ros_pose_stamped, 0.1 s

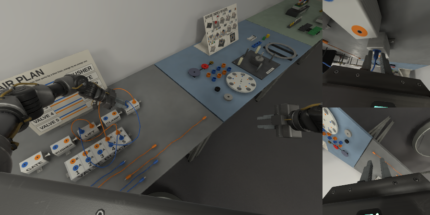R 471 -345 248, 41 28 -87, -89 -6 -45, 22. L 610 297 70, 20 -68 -71, 96 28 0, 22. Base. Camera 123 10 752, 59 8 -81, 14 -99 0
right_pose: {position: {x: 0.4711, y: -0.3448, z: 0.2484}, orientation: {x: -0.724, y: 0.639, z: -0.064, w: 0.252}}
right_gripper: {position: 0.0223}
left_pose: {position: {x: 0.6100, y: 0.2965, z: 0.0700}, orientation: {x: 0.555, y: 0.738, z: -0.230, w: 0.306}}
left_gripper: {position: 0.0223}
base: {forward: 0.0000, left: 0.0000, turn_left: 0.000}

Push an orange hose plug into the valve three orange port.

right_pose: {position: {x: 0.4710, y: -0.3448, z: 0.2484}, orientation: {x: -0.724, y: 0.639, z: -0.064, w: 0.252}}
left_pose: {position: {x: 0.6066, y: 0.3071, z: 0.0819}, orientation: {x: 0.555, y: 0.738, z: -0.230, w: 0.307}}
